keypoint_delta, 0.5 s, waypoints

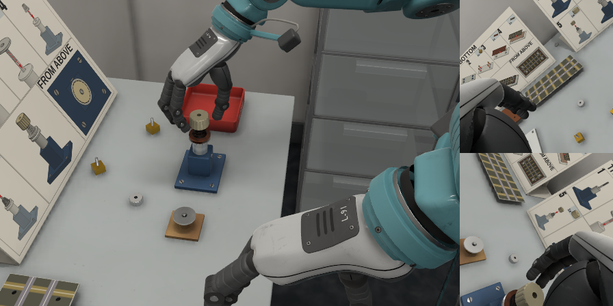R -40 495 638, 1 100 0, -92 1 -38, 39, tips 15 20 124, 23 73 125, 7 73 125. L 56 386 240, 0 100 0, 100 0 -7, 96, tips 15 12 123, 21 -106 124, 4 -106 125. Base. Camera 614, 1 66 75, 100 -1 0

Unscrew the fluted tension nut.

R500500501490500435504499565t500500500i500500500m500500500 L500500500 B500500500
